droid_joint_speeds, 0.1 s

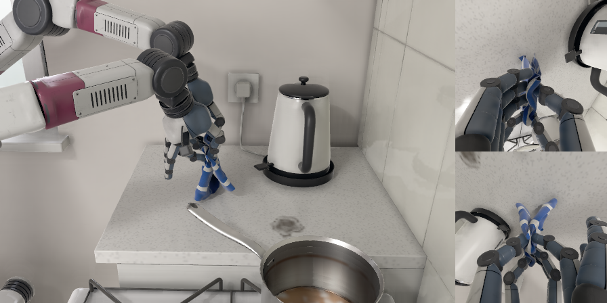R joints 126 9 77 52 119 64 34, 777 23 1029, 28 42 -86, -94 -4 -33, 3, tips 0 -13 144, 23 86 141, 0 8 145, -23 86 141. L joints 148 -6 19 53 -17 -61 -155, 776 96 1030, 29 0 -96, 95 7 29, 1, tips 0 9 143, 23 -7 145, 0 -10 146, -23 -6 145. Torso joints 120. Camera 843 -807 1416, -2 91 -41, 100 2 0

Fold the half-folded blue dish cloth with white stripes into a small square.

[0.09, 0.21, -0.15, 0.59, -0.22, -0.36, 0.36, 1.00, 0.000, 0.000, 0.000, 0.000, 0.000, 0.000, 0.000, 0.000, 0.000, 0.000, 0.000, 0.000, 0.24, 0.01, -0.04, 0.57, -0.06, 0.50, 0.15, 1.00, 0.000, 0.000, 0.000, 0.000, 0.000, 0.000, 0.000, 0.011, 0.002, 0.000, 0.000, 0.000, 0.000]
